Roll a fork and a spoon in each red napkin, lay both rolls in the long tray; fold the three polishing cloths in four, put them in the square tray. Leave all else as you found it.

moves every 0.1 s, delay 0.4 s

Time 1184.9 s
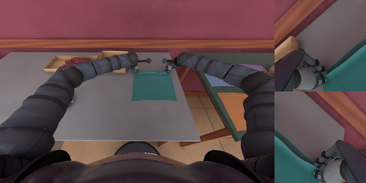C554 R559628392500600501497499600001t515535625i524551626m507550626r490540566l478539559e605562302 L494628392500600501499501400000t515461626i525449626m507448627r490460566l478461560e428569319 E500554

Rr500500497l501501497
R500501500r500500497 L499502500r500500497l500500498
R500498499r500500497l501500498 L499499498l500500498
R500493497r500500497l500500498 L499494497r500499497l500500498
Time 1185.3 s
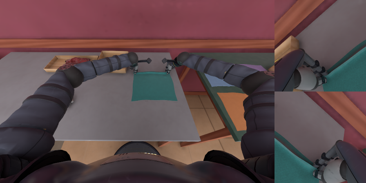C554 R559628392500600501497499600000t515534625i524548625m507550626r490540565l479539559e605562302 L494628392500600501499501400000t515461626i524450626m507448627r490460563l479461557e428569319 E500554

R500488496r500500497l500500498 L499488495l500499498e495492501
R500485495l500500498 L499485494r500499498e494489501
R500485495r500501497l500501498 L499485494r500499498l500499499
R500488496l500501498 L500488496l500499499
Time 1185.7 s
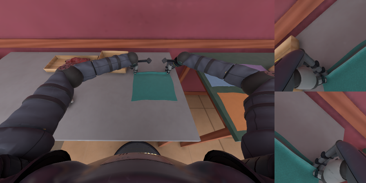C554 R559628391500600501497499600000t516535625i525548625m508550627r490540561l479540556e605562302 L494627391500600501499501400000t515461626i524449626m507448627r490460560l479460554e428569319 E500554

R500492498 L500492498r500499499
R500495499r500501499l500501499 L500496498r500498499
Rl500501499 L500498499501500500500
Rr499501499
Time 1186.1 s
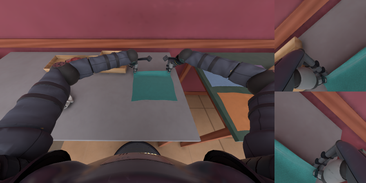C554 R559622390500600501497499600000t516535625i525548625m508550627r490540558l479540553e607559300 L493622388500600501499501400000t515461626i524449626m507448627r490459557l478459552e425565319 E500554

Rr499502499
hold
hold
R500495494501500500500 L499496494
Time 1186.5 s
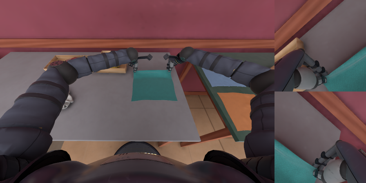C554 R559619389500600501497499600000t516535625i525548625m507549626r490541557l478541551e608558300 L494619388500600502499502400000t515461626i524449626m507448627r490457556l478458551e425564319 E500554

R500490489e509493492 L499491488502500500500
R500486484502500500500e510491492 L500485484503500500500
R500484481 L500483481503500500500
R501484479502500500500 L499483479503500500500e488490498
R500484479502500500500 L500484479504500500500
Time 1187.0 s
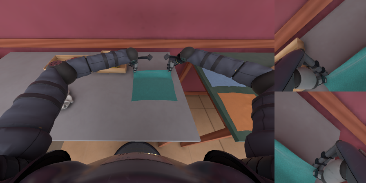C554 R559618387500600502497498600000t516535625i525548625m507549626r490543556l478542551e609558299 L493618386500600502499502400000t515461626i524449626m507448627r490457556l478458551e424564318 E500554

R500488476502500500500 L500488477504500500500
R500491475503500500500 L500491475504500500500
R500493475503500500500 L499493474504500500500
R500494474503500500500 L500495474504500500500
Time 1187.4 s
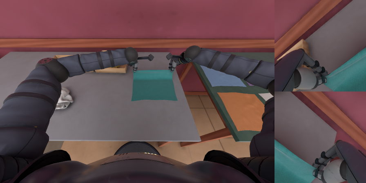C554 R559611379500600505497495600000t516535625i525548625m507549626r490543556l478542551e614554294 L493611378500600508499508400000t515461626i524449626m507448627r490457556l478458551e419561318 E500554

R500497474504500500500 L500498474504500500500
R500501474504500500500 L500501473505500500500e495501498
R500505474504500500500 L500504473505500501500e497502499
R500507474504500500500 L499507474505500501500e499505499
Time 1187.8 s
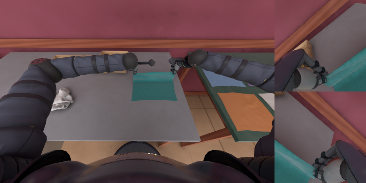C554 R559607368500599510497490599000t516535625i525548625m507549626r490543556l478542551e620553286 L493607367501599515499515401000t515461626i524449626m507448627r490457556l478458551e414560316 E500554

R501510475504500500500 L500511475505500500500
R500512476505500500500 L500513476506500500500
R500516477506500500500 L500515477506500501500
R500516479506500501500 L500515479506500500500
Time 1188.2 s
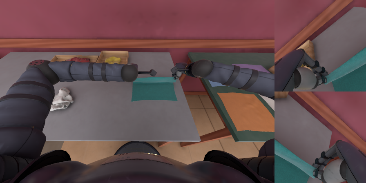C554 R559608356500599517497483599000t516535625i525548625m507549626r490543556l478542551e625554279 L493607355500597523499523403000t515461626i524450626m507448627r490457556l478458551e412560316 E500554

R500512484504500501500 L500512484504500500500
R500507490503499500500 L500508490503500500500e503505500
R500504495 L500504495e502500501
R500502498500500500500
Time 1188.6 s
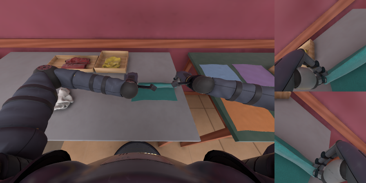C554 R559614346500597525497475597000t516535625i525548625m507549626r490543556l478542551e629558271 L493613345500595532499532405000t515461626i524450626m507448627r490457556l478458551e413566315 E500554

hold
hold
hold
hold
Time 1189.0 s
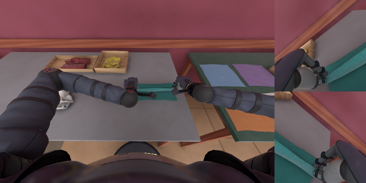C554 R559616342499596529497471596000t516535625i525548625m507549626r490543556l478542551e630560267 L493616341501593536500536407000t515461626i524450626m507448627r490457556l478458551e414569315 E500554

hold
L499501500
R500501500e499494502 Le500497499
Re499491503 L500501500e501495499
Re498490503 Le501494498
Re498490503 Le501493498
Re498489503 Le501491498
Re497490503 Le501491498
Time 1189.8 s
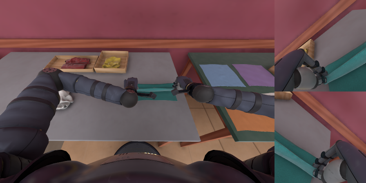C554 R559618342499596529497471596000t516535625i525548625m507549626r490543556l478542551e630560268 L493617341501593536500536407000t515461626i524450626m507448627r490457556l478458551e414569315 E500554

Re497489503 Le502490497
R500500500e497489503 Le502491497
Re497490503 Le501492498
Re498491503 Le501493498
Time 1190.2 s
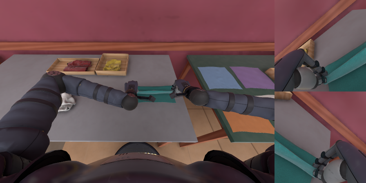C554 R559625342499596529497471596000t516535625i525548625m507549626r490543556l478542551e629562269 L493625341501593536499536407000t515461626i524450626m507448627r490457556l478458551e414573314 E500554

R500499500e498493502 L500499500e501494499
Re499495501 Le500495499
hold
hold
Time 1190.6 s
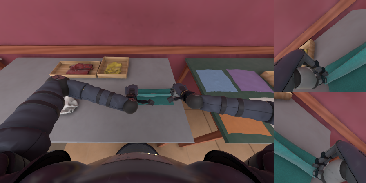C554 R559633343499596529497471596000t516535625i525548625m507549626r490543556l478542551e628566270 L493633342501593536500536407000t515461626i524450626m507448627r490457556l478458551e415577313 E500554

hold
L499499500
hold
hold
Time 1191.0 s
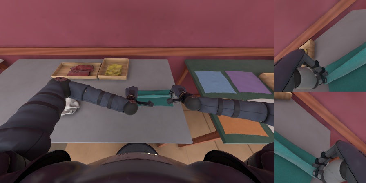C554 R559637343499596529497471596000t516535625i525548625m507549626r490543556l478542551e627567271 L493637342501593536500536407000t515461626i524450626m507448627r490457556l478458551e416579312 E500554

R501503496502500500500 L500503497
R501506493504500500500 L500506494501500501500
R501509489505500500500 L500509491
R501511487505501500500 L500511490501500500500
R500513488504501500500 L500513490
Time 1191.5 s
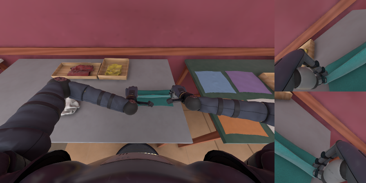C554 R559637342499596529497470596000t516535625i525548625m507549626r490543556l478542551e627567271 L493637341501593536500536407000t515461626i524450626m507448627r490457556l478458551e415579312 E500554

R499513491503500500500 L499514492
R500511494 L499511495
R501508496 L500507496
L500503498
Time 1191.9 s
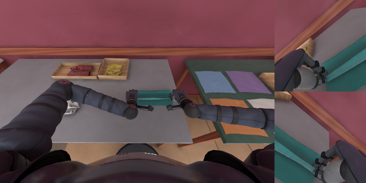C554 R559641338499593536498464593000t516535625i525548625m507549626r490543556l478542551e628570269 L493641338500593537499537407000t515461626i524450626m507448627r490457556l478458551e416582311 E500554

R500501500
hold
hold
R500500499499500500500
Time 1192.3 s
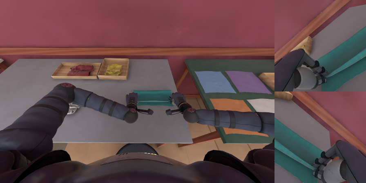C554 R559645335499593538498462593000t516535625i525548625m507549626r490543556l478542551e627573268 L493645335500593537499537407000t515461626i524449626m507448627r490457556l478458551e417586310 E500554

R500500498495500500500t500512496i498497499m498496497r500500501l500500501 L500500498496500500500t501488496i498504499m499505497r499500501l500500501e499495502
R500499496491500500500t500503498i499507501m499506499r500498504l501499504 L500500496491500500500t500499498i500495500m499496498r500503503l500500503e497492503
R500499496490500499500t499493499i500515501m500516499r500497508l501498506 L499499496490500500500t500510499i501486500m499487499r500504506l501502507
R500499496490500499500t499489500i500517501m500518500r500499505l501498506 L499499496490500500500t500513499i501484500m500485499r500501505l501502504
R499499495489500500500i500513499r500500502 L500499495489500500500t500513499i500485499r500500504l500501502
